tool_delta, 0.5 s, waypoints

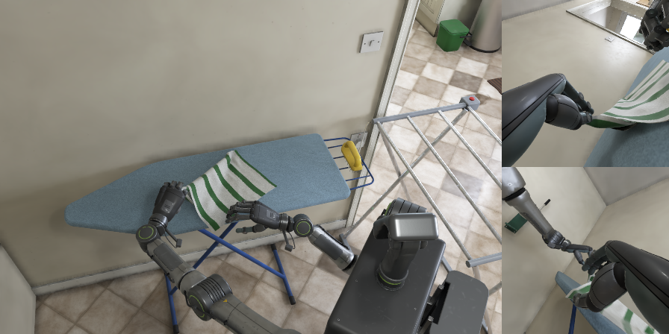R -44 1388 992, -87 49 8, -49 -87 5, 54, tips 18 20 148, 25 92 149, 5 92 149, -15 93 144, -33 95 130. L -241 1325 1092, 7 53 84, -45 77 -45, 0, tips 17 -49 148, 27 -61 150, 4 -59 150, -15 -57 145, -32 -60 130. Camera 2313, 1 74 68, 100 -1 0

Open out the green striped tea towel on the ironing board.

R489478554499500499499t500500500r500500500l500500500 L500500500t503482494i498512496m502507497r500500500l500499500
